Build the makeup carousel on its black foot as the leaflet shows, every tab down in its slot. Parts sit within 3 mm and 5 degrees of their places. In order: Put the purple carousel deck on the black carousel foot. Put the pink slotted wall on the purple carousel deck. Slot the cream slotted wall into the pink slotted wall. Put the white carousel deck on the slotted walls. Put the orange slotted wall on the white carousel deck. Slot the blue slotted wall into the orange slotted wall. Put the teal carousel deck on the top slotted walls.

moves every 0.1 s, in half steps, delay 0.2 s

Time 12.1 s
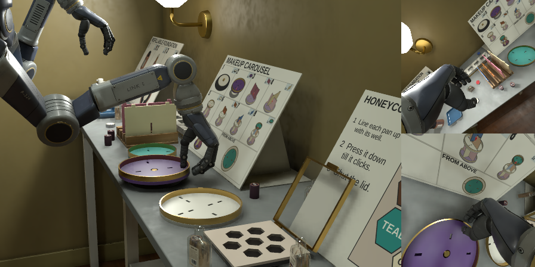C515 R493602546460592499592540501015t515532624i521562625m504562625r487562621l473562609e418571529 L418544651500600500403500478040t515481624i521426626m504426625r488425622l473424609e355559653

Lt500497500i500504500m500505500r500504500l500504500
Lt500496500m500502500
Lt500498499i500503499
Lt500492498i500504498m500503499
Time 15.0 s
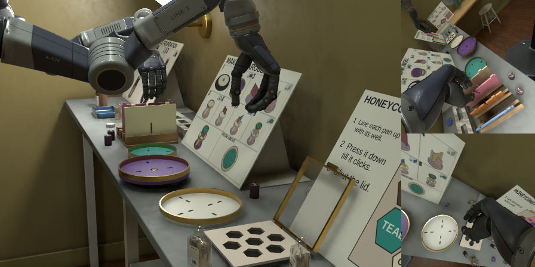C515 R521555502465593494592536517016t515532624i521562626m504562625r487563621l472565609e453538513 L458575636500600500476500597016t515469624i521437626m504438625r488437622l473435609e385549654

hold
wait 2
L498512498
L498526496
L498532498
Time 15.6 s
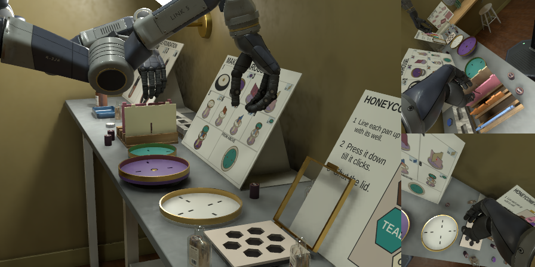C515 R521555502465593494592536517016t515532624i521562626m504562625r487563621l472565609e453538513 L458575636500600500476500597016t515469624i521437626m504438625r488437622l473435609e385549654

L496532498
L496530500
L498526500
L498514500500500500500
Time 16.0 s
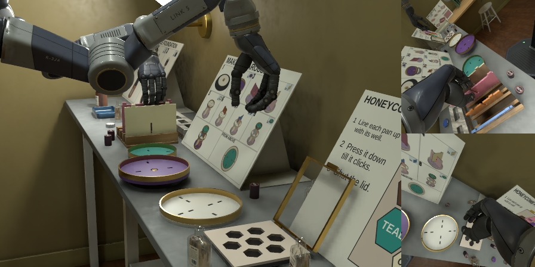C515 R521555502465593494592536517016t515532624i521562626m504562625r487563621l472565609e453538513 L458582636500600500476500597016t515469624i521437626m504438625r488437622l473435609e384553653

hold
hold
hold
Lt501490499i500506499m500505500r500503500l500498500
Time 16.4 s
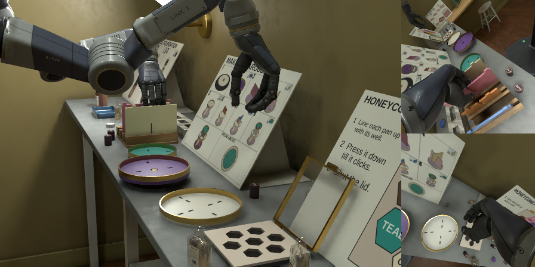C515 R521555502465593494592536517016t515532624i521562626m504562625r487563621l472565609e453538513 L458585636500600500476500597016t515469624i521437626m504438625r488437622l473435609e383554652

hold
Lt501490499i500506499m500505500l500498500
Li500506499m500506499
Lt500494499i500506499m500505499
